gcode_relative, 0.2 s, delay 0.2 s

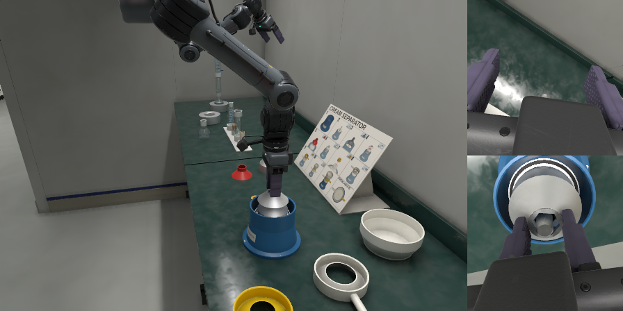R 291 -530 179, 0 0 -100, -10 -100 0, 36. L 574 334 501, 61 25 -75, 40 -92 2, 94. Base. Camera 18 -1290 642, 19 89 -41, 98 -21 -2

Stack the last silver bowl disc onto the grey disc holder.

T1 G91 G1 X0.0 Y-0.1 Z-1.4 A0.0 B0.0 C0.0 S34.3
